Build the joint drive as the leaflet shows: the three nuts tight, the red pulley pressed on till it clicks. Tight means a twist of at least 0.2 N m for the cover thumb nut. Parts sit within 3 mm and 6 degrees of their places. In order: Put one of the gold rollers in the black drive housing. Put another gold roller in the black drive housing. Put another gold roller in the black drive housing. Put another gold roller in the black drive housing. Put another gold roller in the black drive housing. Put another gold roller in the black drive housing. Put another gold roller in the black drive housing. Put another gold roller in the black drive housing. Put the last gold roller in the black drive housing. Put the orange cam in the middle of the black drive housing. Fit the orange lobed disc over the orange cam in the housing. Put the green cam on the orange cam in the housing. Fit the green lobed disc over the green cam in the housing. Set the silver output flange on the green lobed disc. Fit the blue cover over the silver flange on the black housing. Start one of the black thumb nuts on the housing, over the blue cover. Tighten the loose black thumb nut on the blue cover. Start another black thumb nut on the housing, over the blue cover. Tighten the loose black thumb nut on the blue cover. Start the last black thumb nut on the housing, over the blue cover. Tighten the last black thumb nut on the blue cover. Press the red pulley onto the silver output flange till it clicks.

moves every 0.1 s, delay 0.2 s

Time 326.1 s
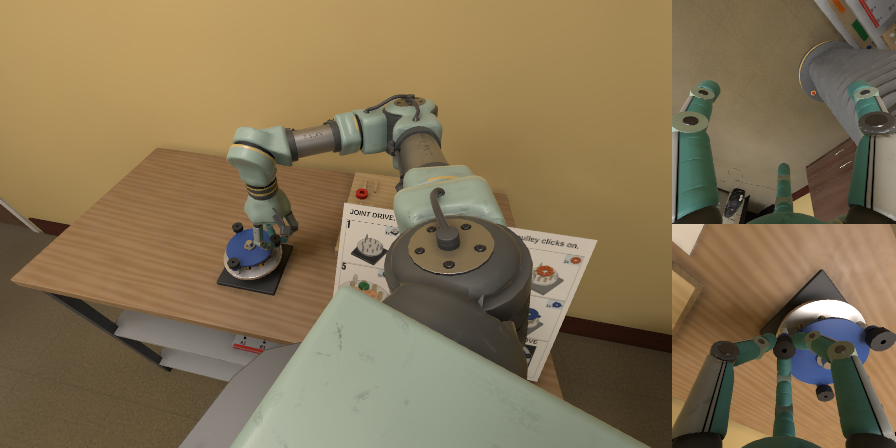C549 R467633355500600500400500495020t500482647i516509646m484509647e536568367 L397563208500600500552500585142t500582647i571459647m429459647e392533144 E442548

R501497498500492500500t500502499i498499499m503498499
R501497498500481500500t500499500i501500500m499500500
R501498499500470500500t500498500i502501500m498501500
R501498499500455500500t500497500i503501500m498502500
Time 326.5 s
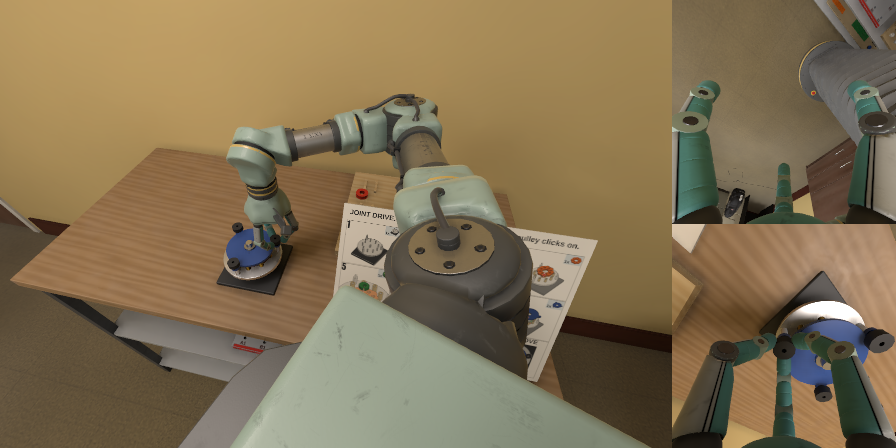C549 R467633355500600500401500488022t500482647i516510647m483509647e536568367 L397562208500600500552500585142t500582647i571459647m429459647e392533144 E442548

R501499499500444500500t500496500i504502500m497503500
R501499499500437500500t500495500i504502500m496503499
R501499500500436500500m497502499e497489502
R501498500500435500500
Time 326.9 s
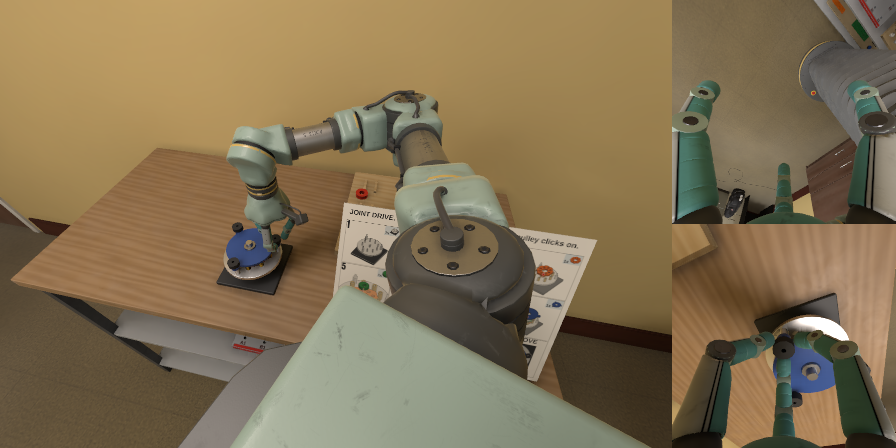C549 R467633355500600500424500435029t500477647i520512647m480511647e536566367 L397563208500600500552500585142t500582647i571459647m429459647e392533144 E442548

R501498499500435500500
R501498499500435500500
R501499499500435500500
R501499500500435500500
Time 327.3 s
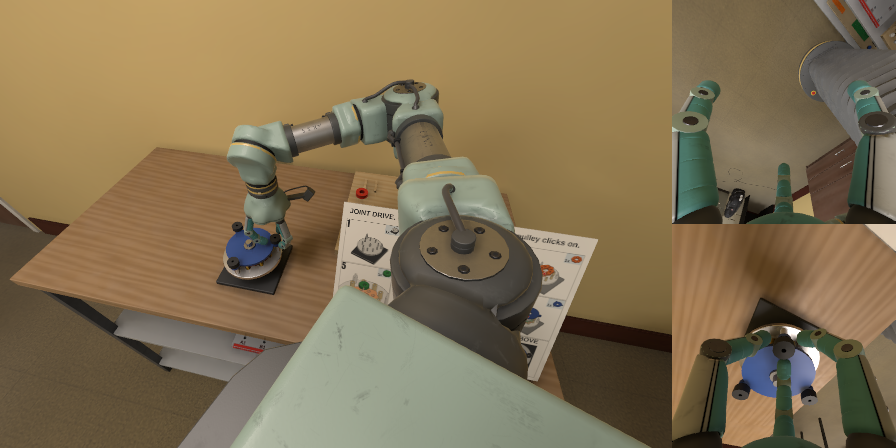C549 R467632355500600500497500400035t500475647i522513647m478513647e535561368 L397562208500600500552500585142t500582647i571459647m429459647e392532144 E442548

R501499499500435500500
R501499499500435500500
R500498499500435500500e495491501
R501498499500435500500
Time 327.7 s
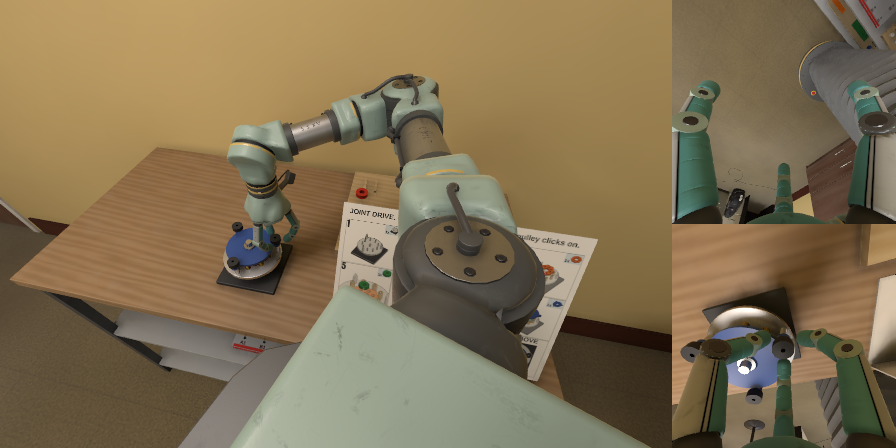C549 R467632355500600500572500431035t500475647i522513647m478513647e535559368 L397562208500600500552500585142t500582647i571459647m429459647e392532144 E442548

R500498499500435500500
R501499499500435500500
R501499499500435500500
R501499499500435500500
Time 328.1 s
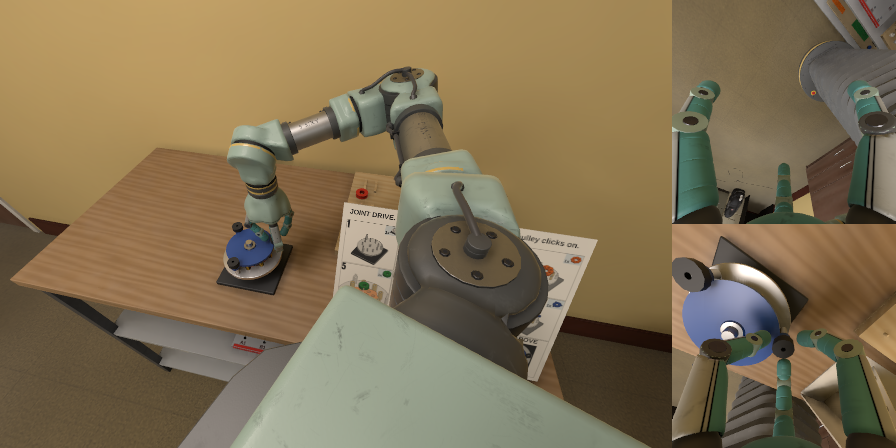C549 R467633355501600500600499507035t500475647i522513647m478513647e534557368 L397562208500600500552500585142t500582647i571459647m429459647e392533144 E442548

R501499499500435500500e495491501
R501499499500435500500
R500498500500435500500
R500499499500435500500
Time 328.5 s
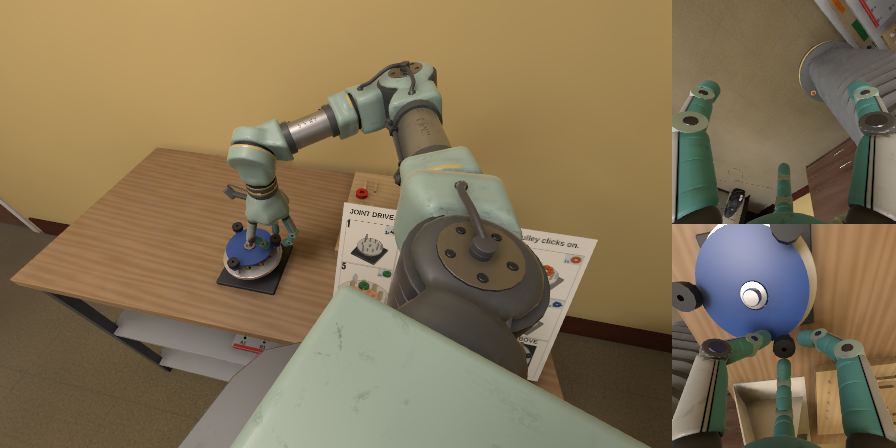C549 R467633355501600500562499578035t500475647i522513647m478513647e533554368 L397562208500600500552500585142t500582647i571459647m429459647e392533144 E442548

R501498499500435500500
R501498499500435500500
R501498500500435500500
R501499500500435500500e495490500
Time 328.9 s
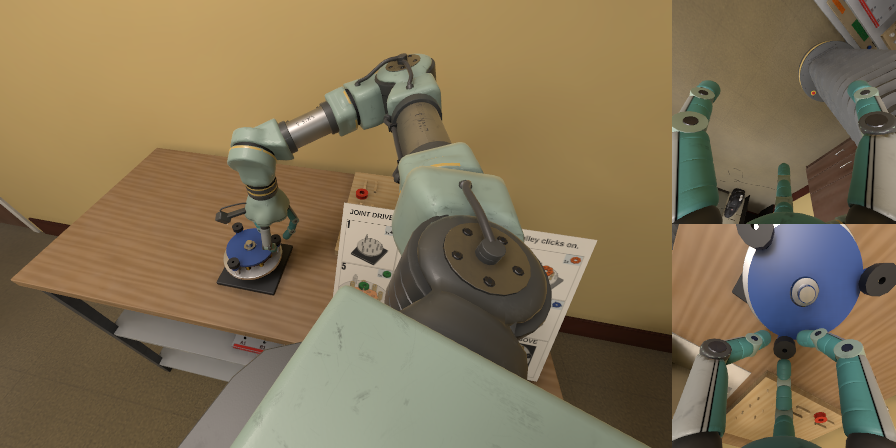C549 R467633355500600501484499599035t500475647i522513647m478513647e532551368 L397563208500600500552500585142t500582647i571459647m429459647e392533144 E442548

R501499499500439500500
R501498499500458500500
R501499499
hold
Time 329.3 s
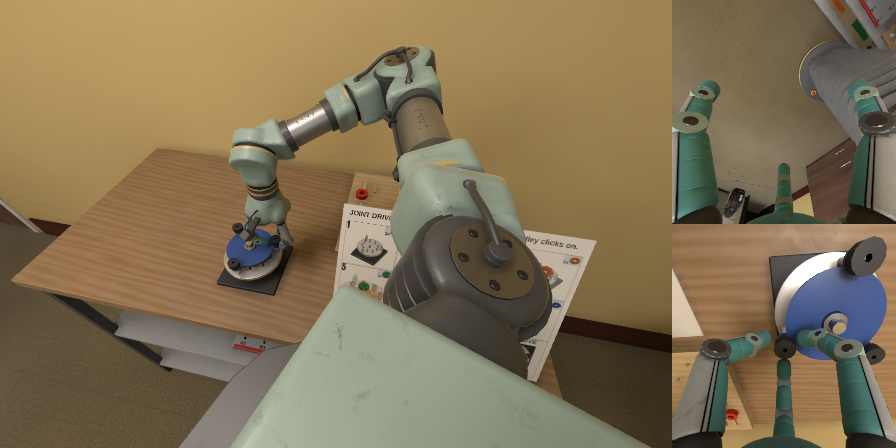C549 R467634355500600500418499557035t500475647i522513647m478513647e531549368 L397563208500600500552500586142t500582647i571459647m429459647e392533144 E442548

hold
R500499499500500500500
Rt500504500i496498500m504498500
R501499499500501500500t500505500i495497500
R501498499500502500500t500505500m504497500
